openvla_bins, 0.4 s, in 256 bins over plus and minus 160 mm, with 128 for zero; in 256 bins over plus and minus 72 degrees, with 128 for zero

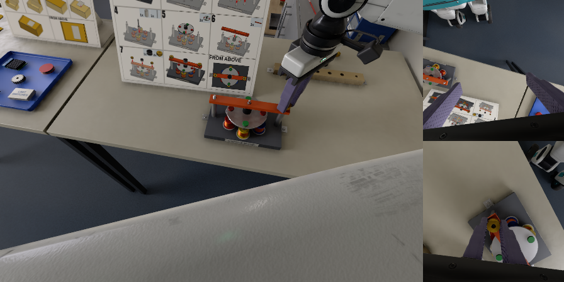R 201 -99 512, 0 50 87, -79 53 -30, 24. L -262 -166 126, 0 50 87, -97 21 -12, 128. Base. Head -14 60. Camera 509, 0 -50 -87

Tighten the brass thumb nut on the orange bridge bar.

128 128 128 128 170 201 0 128 128 128 128 128 128 255 128 128 128 128 128
